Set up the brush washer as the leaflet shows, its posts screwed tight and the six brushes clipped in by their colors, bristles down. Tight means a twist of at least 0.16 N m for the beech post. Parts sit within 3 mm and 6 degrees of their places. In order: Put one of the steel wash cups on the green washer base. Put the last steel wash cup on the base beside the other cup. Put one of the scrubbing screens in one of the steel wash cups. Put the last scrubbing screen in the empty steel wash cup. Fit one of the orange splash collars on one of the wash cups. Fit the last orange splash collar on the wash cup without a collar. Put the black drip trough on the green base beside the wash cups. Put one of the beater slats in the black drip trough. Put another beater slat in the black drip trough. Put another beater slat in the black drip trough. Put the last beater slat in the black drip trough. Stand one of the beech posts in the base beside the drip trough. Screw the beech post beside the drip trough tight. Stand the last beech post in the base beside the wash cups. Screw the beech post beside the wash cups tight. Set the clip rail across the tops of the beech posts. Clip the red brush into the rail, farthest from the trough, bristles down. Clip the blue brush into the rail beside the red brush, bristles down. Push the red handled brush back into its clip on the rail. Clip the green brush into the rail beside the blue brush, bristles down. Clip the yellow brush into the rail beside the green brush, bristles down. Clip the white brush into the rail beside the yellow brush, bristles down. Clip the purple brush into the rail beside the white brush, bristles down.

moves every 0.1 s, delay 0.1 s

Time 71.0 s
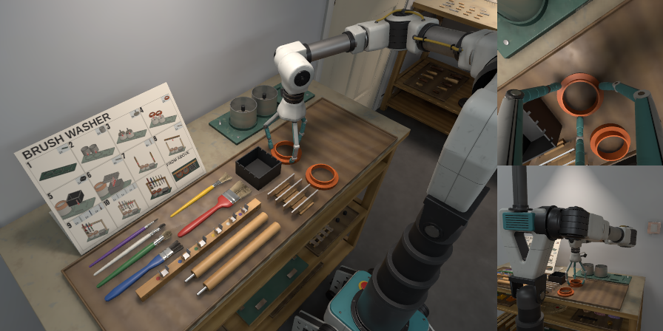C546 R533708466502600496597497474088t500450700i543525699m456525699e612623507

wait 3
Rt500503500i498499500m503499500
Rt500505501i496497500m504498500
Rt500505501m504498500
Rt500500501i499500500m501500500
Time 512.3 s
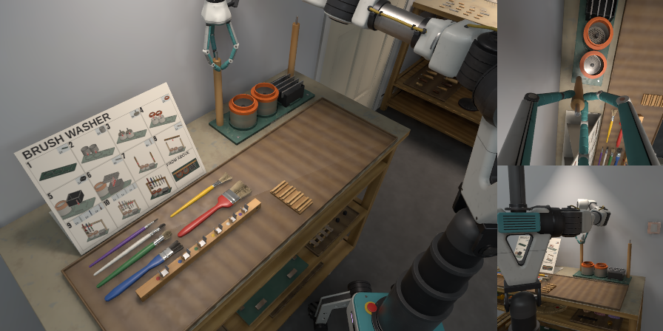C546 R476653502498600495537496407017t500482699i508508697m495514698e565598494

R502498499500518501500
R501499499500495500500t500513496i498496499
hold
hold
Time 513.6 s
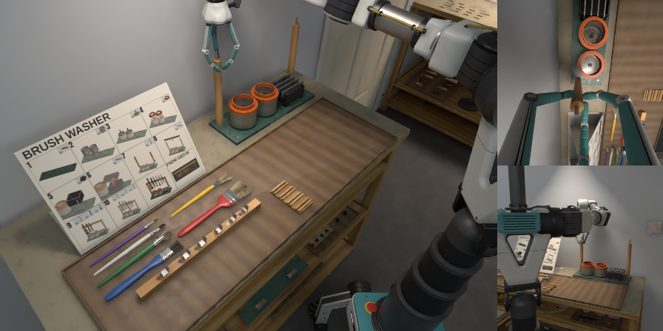C546 R476653503499600495532496405019t500481698i509507697m492516698e565598494

Rt500498500m495500500
Rt500501500
Rm499500500
Rm501500500
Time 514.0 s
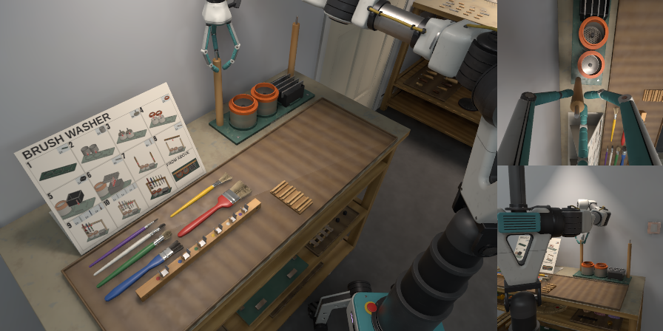C546 R476653503499600495532496405025t500479698i512509697m487516698e565598494

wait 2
Rm501500500
hold
Ri502501500m499500500
Rt500498501i505502502m495498501
Ri506502502m493497501
Rm494497501
Rt500499500
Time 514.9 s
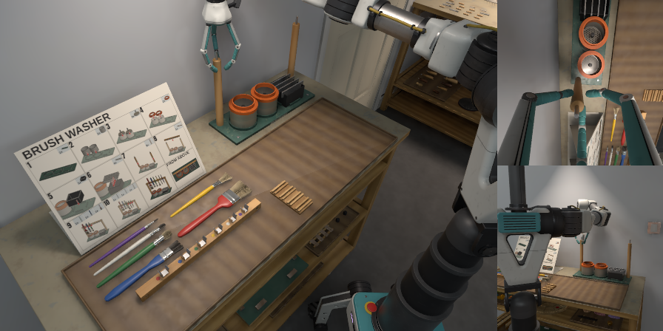C546 R476653503499600495532496405030t500478699i517511699m483514699e565598494

Rm499499500
R501498498500498500500
R501498498500487500500
R500498497500474500500
R499499497500464500500i501501500
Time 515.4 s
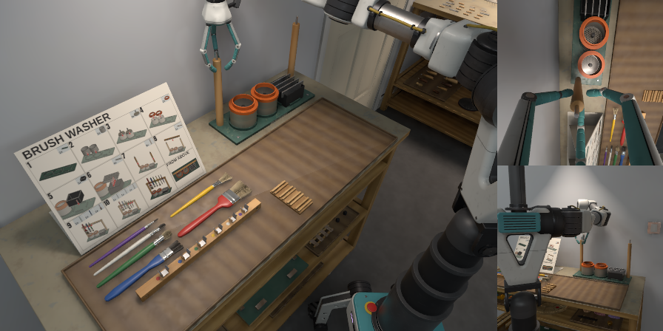C546 R476653502499600495535496406032t500477699i518511699m481513699e565598494

R499499497500460500500i502501500m499499500
R500499497500459500500
R501498497500460501500
R501498497500471501500
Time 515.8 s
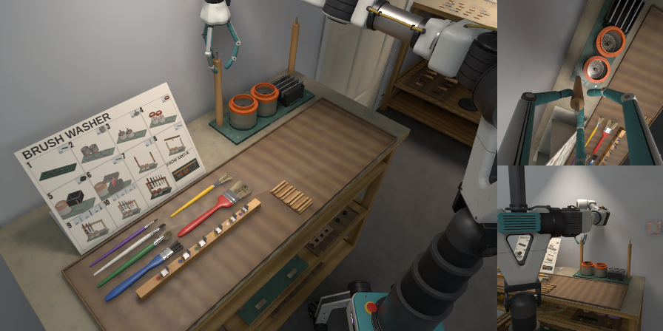C546 R476653501501600495569495428033t500477699i520512699m480512699e564598493

hold
hold
R501498497501498500500
hold
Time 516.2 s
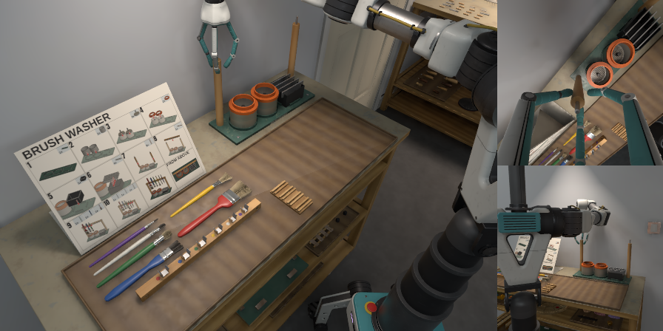C546 R476653501502600495585496448034t500476699i520512699m480512699e565598494

R501498498
R501499498500500500500
hold
hold
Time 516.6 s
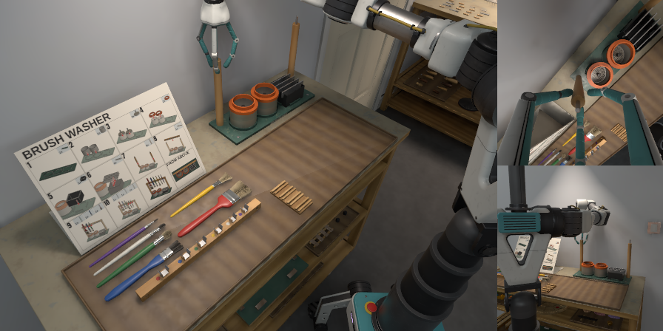C546 R476653501502600496586496448034t500476699i520512699m480512699e564598493

hold
R502498499t500503500i499499500m502499500
Rt500505500i497498500m504498500
Rt500499500
Rt500499500i497498501m503498501
Ri497498501m503498501
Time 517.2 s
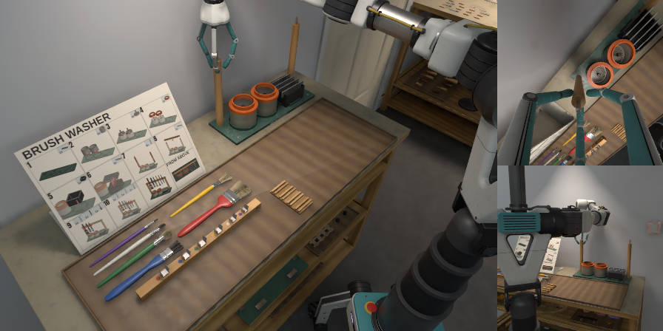C546 R476653501502600496586496448028t500478700i518510699m483510699e564598493

Ri496498500m504497500
Ri495497500m505497500
Ri495497500m505497500
Ri499500500m501499500
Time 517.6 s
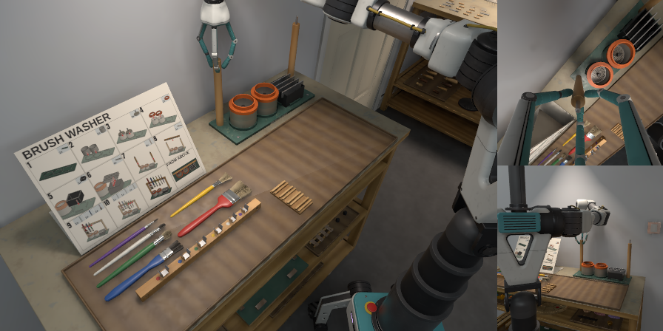C546 R476653501502600496585496448023t500476700i514508700m487507700e564598493

Rt500505499i495497498m506497498
Rt500510497i490494495m511494495
Rt500512496i486492494m515492493
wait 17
R501498498500503500500
R501498498500507500500
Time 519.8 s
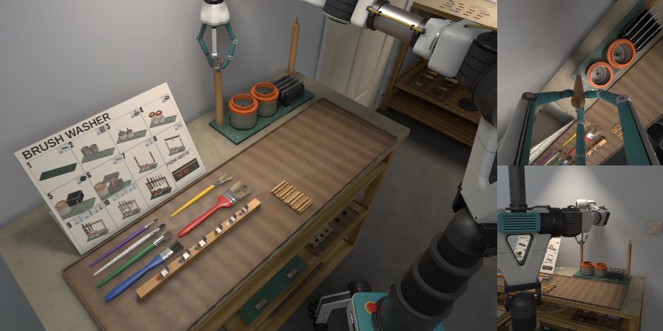C546 R476653501502600496586496448019t500478699i512508699m490507699e564598493

R501498498500511500500t500507499i491494497m509494497
R502498499500513500500m508494497
R502498499500514500500t500507498
R502498499500515500500t500508498i489495496m508493496
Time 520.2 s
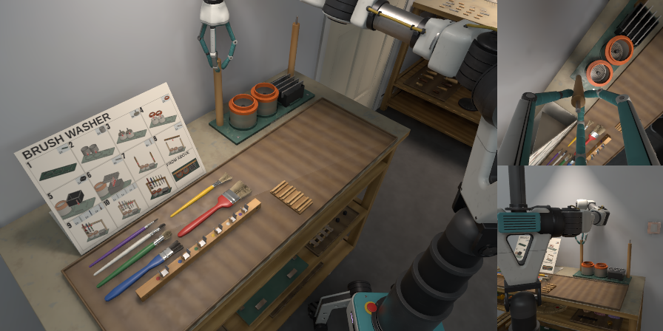C546 R476653501502600495580496441020t500478699i513507699m490508699e564598493

R502498499500515500500i488496496m509492496
R502498499500515500500t500509498m509490496
R501498498500515500500t500510497i486496495m510489495
R501498498500515500500t500511497i485496495m511488495
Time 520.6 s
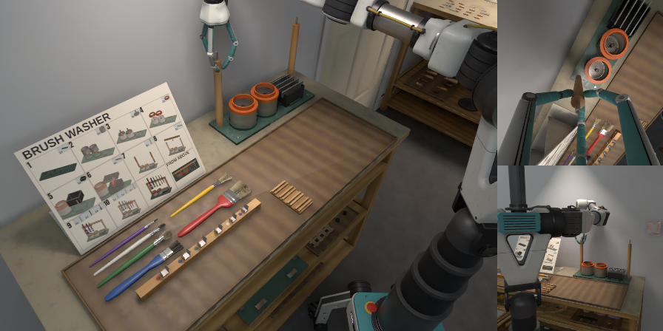C546 R476653501501600495570496428020t500478699i513506699m490509699e564598493

R501498498500515501500i484497495m511487494
R502498499500515501500t500510497m510486494
R502498499500513500500i483498494m508485494
R502498499500510500500i488493495m507485495
